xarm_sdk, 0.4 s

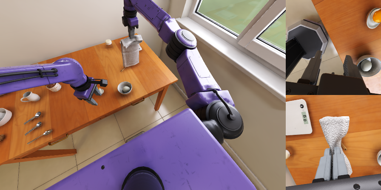R 703 -265 1030, 18 -1 -98, -98 0 -18, 7. L 418 80 942, 0 0 -100, 81 -58 0, 47. Camera 108 -31 1389, 42 -23 -88, -47 -88 0
right.set_servo_cartesian([702.6, -265.4, 1030.2, -169.8, -0.5, -90.0])
right.set_gripper_position(63)
left.set_servo_cartesian([418.4, 80.0, 942.2, -179.8, 0.1, 54.6])
left.set_gripper_position(426)

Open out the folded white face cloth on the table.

right.set_servo_cartesian([635.7, -265.6, 967.0, -180.7, 0.0, -90.0])
right.set_gripper_position(48)
left.set_servo_cartesian([418.0, 79.8, 942.2, -179.9, 0.0, 54.6])
